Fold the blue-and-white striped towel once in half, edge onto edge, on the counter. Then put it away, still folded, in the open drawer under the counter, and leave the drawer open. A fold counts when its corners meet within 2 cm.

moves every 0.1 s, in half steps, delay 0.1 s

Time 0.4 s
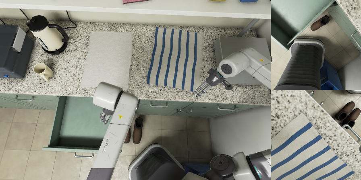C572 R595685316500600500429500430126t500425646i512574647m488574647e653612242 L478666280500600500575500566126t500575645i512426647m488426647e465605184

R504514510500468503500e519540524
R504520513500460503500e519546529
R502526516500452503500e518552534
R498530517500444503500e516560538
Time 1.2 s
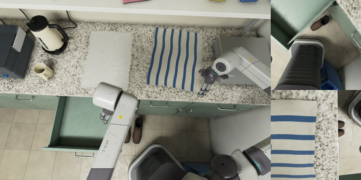C572 R594700325495600497502497400126t500425646i512574647m488574647e660637256 L478666280500600500575500566126t500575645i512426647m488426647e465605184

R467540523504426501500e485572553
R458538521504426501500e478572554
R455534521503424500500e474572553
R451530519503424500500e467564552
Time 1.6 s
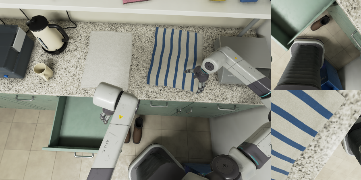C572 R585709330496600497556499417126t500425646i512574647m488574647e656653267 L478666280500600500575500566126t500575645i512426647m488426647e465605184

R448526517504430499500e463554547
R449522515504438499500
R449514512506442500500
R456510508504450499500
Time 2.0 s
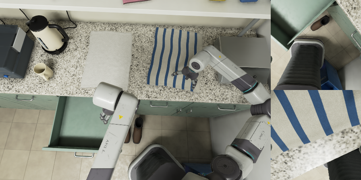C572 R574715335498600497589501455126t500425646i512574647m488574647e648663277 L478666280500600500575500566126t500575645i512426647m488426647e465605184

R463506506504458499500e468524527
R469504503504468499500
R477500503504478499500
R487500499501488499500
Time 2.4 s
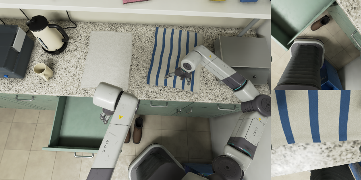C572 R567716336500600499598500478126t500425646i512574647m488574647e643667280 L478666280500600500575500566126t500575645i512426647m488426647e465605184

hold
hold
hold
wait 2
R500494494
